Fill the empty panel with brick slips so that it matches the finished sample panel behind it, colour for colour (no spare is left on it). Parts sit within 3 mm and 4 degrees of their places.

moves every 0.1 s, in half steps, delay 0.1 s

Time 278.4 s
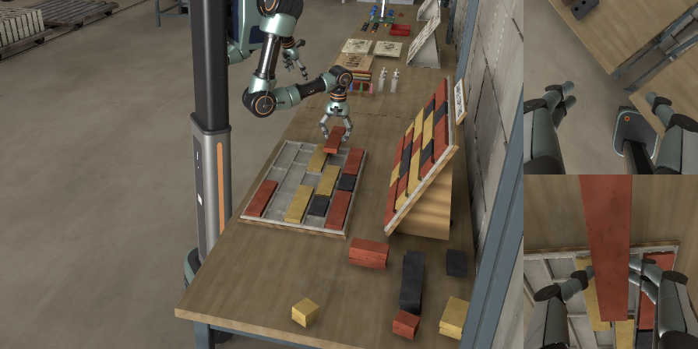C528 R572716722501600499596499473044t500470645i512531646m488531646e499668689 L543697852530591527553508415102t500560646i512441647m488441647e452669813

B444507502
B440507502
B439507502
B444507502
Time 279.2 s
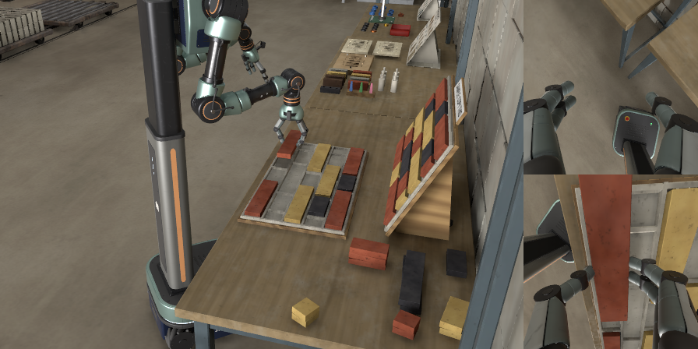C528 R529716710502600499596498474044t500470645i512531646m488531646e459668677 L498696840531591528554507416102t500560646i512441647m488441647e411669800

hold
hold
hold
hold
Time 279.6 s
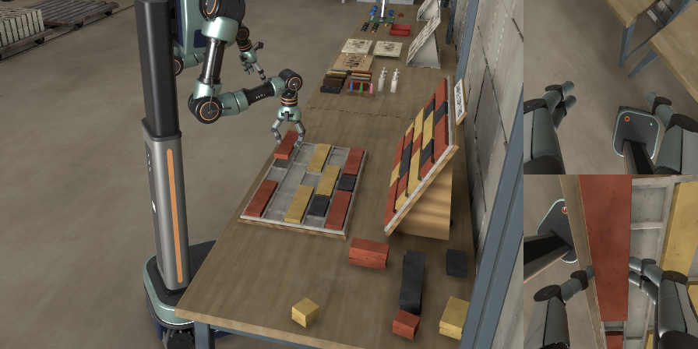C528 R529716710501600499596499474044t500470645i512531646m488531646e457668677 L498697839530591527554507416102t500560646i512441647m488441647e409669800

hold
R492500498
R496510500
R496520500
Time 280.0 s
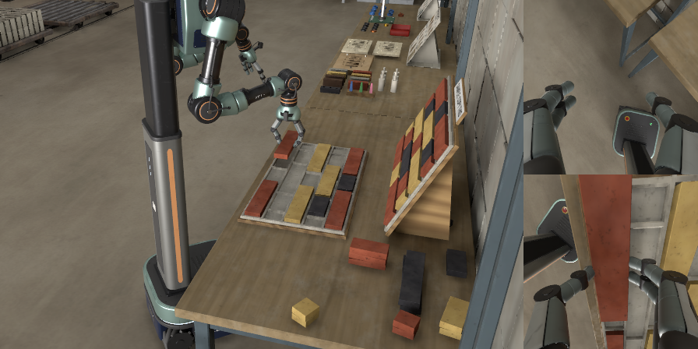C528 R528716709501600499596498474044t500470645i512531646m488531646e457668677 L497697839531591528554507416102t500560646i512441647m488441647e409669800

R493524500
R491520499
R491510499
R494504499
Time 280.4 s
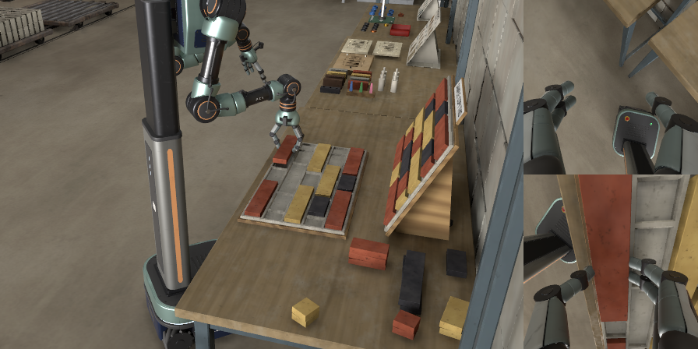C528 R527721710501600499596499474044t500470645i512531646m488531646e455668677 L498697839530591527554507416102t500560646i512441647m488441647e409669800

hold
hold
hold
hold
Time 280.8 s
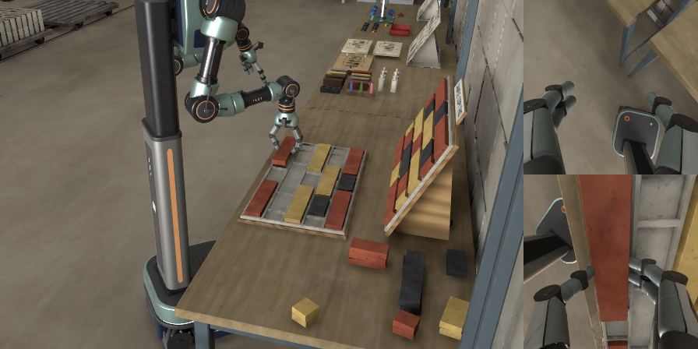C528 R526722709501600499596499474044t500470645i512531646m488531646e454668677 L497697839531591527554507416102t500560646i512441647m488441647e409669800

hold
hold
R500496500
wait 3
R501496498
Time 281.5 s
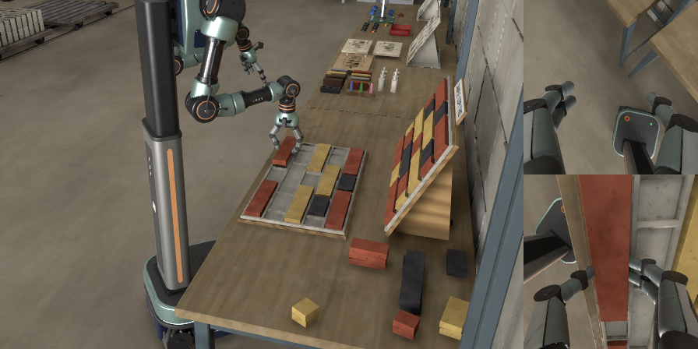C528 R527722710501600499596499474044t500470645i512531646m488531646e454668677 L498697839531591527554507416102t500560646i512441647m488441647e409669800

R504498500
R507500500
R504500500
R500502500
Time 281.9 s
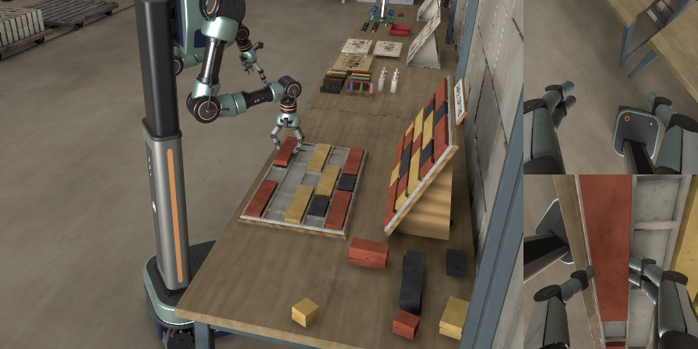C528 R528722710501600499596499474044t500470645i512531646m488531646e456668677 L497697839531591527554507416102t500560646i512441647m488441647e409669800

R498502499
R498504499
R498504499
R497502501
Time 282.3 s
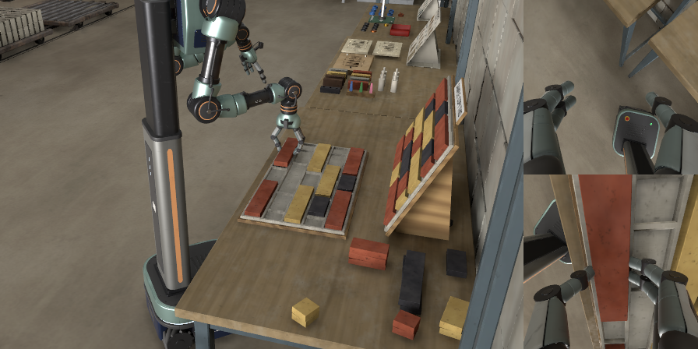C528 R528723710501600499596499474044t500470645i512531646m488531646e456668677 L497697839531591527554507416102t500560646i512441647m488441647e409669800

hold
R498498499
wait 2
R498498499t500520494i500483496m500484496
Rt500506499i500495499m500495499
Rt500499500i500501500m500501500
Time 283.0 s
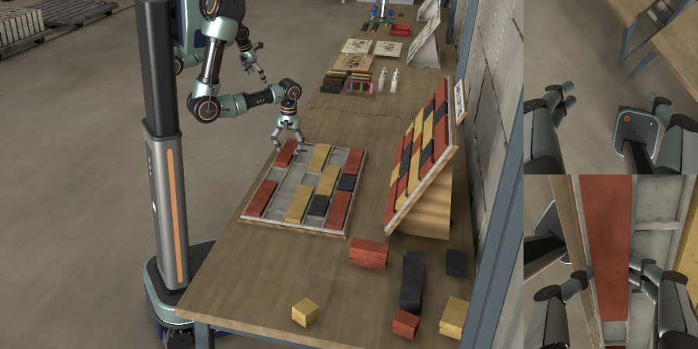C528 R528724710501600499596499474044t500470645i512531646m488531646e456668677 L497697839531591527554507416102t500560646i512441647m488441647e409669800

Rt500498500i500502500m500502500
Rt500498500i500504500m500504500
Rt500496500i500505500m500505500
Rt500492500i500507500m500507500
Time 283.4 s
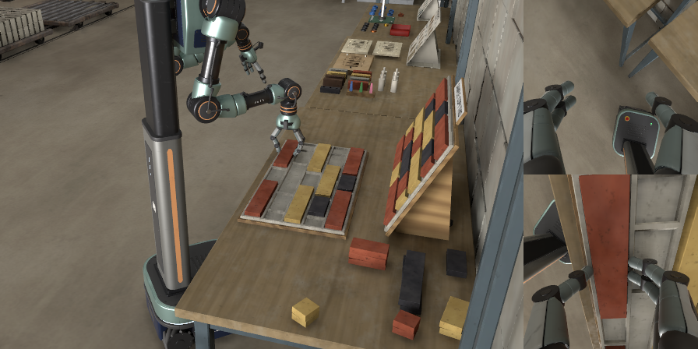C528 R528724710501600499596498474049t500466645i512533646m488533646e456668677 L497697839531591527554507416102t500560646i512441647m488441647e409669800

hold
hold
hold
hold
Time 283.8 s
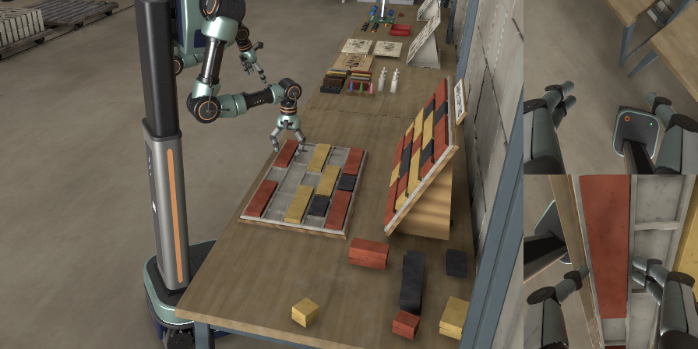C528 R528724710501600499596499474063t500459645i512539646m488539646e456668677 L497697839531591527554507416102t500560646i512441647m488441647e409669800

hold
R498488499i500502500m500501500
R500476500
R500462500
R502454497
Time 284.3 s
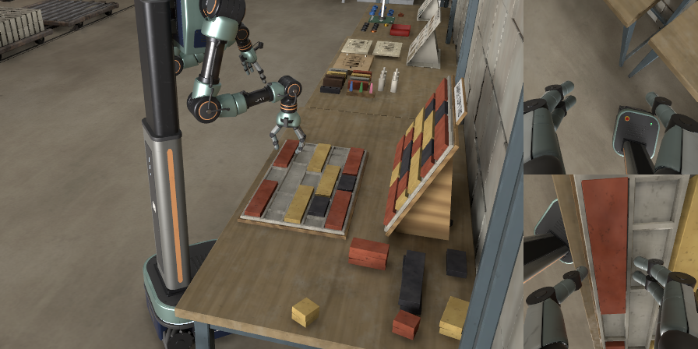C528 R528722710501600499596498474064t500459645i512540646m488540646e456668677 L497697839531591527554507416102t500560646i512441647m488441647e409669800

R511448481
R526452465
R540468450500492500500
R546486439500484500500
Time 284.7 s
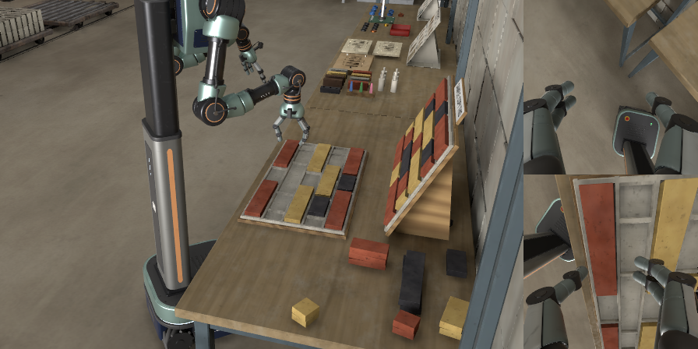C528 R531712706502600499596498474065t500459645i512541646m488540646e462668670 L497697840531591527554507416102t500560646i512441647m488441647e409669800

R551496435500476500500
R553500436502474501500
R550500437502470501500
R549498436500470500500
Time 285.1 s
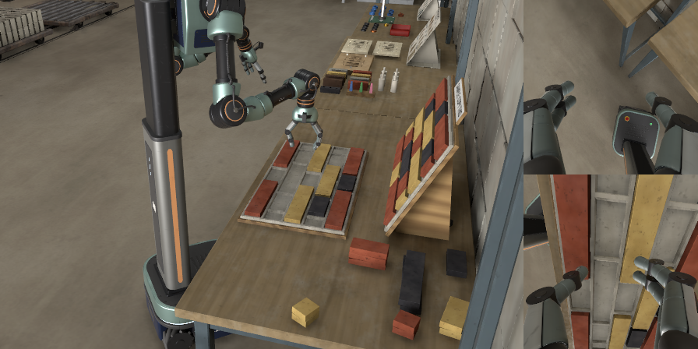C528 R543711692501600499600499491065t500459645i512541646m488540646e478661647 L498697839531591528554507416102t500560646i512441647m488441647e409669800

R549498436500468500500
R546498439501468498500
R546498439501466498500
R546498439500466500500
